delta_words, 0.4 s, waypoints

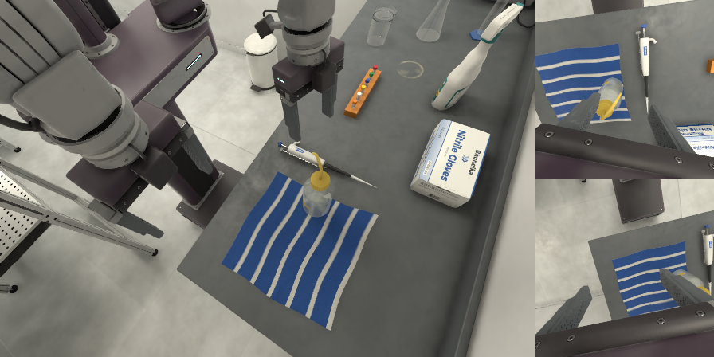R -174 335 147, 0 100 0, 53 0 85, 110. L 43 401 325, 7 99 -11, 78 1 63, 78. Camera 661, -10 89 45, 99 11 0

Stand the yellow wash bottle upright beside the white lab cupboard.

R near 1 L right 5 down 19 near 70 tipnear 4 cw 10 tipright 3 close 3
